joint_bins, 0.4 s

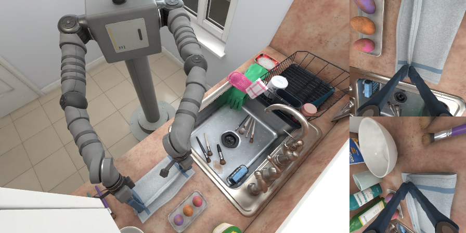R joints 75 11 -56 40 -141 72 66, 844 -116 958, 53 26 -81, -73 -35 -59, 0. L joints 88 5 -89 39 -131 101 -61, 739 99 951, 16 7 -99, -89 -43 -17, 3. Camera 885 35 1745, -45 10 -89, 26 96 -2

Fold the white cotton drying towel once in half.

128 128 128 128 128 128 128 90 128 128 128 128 128 128 128 88
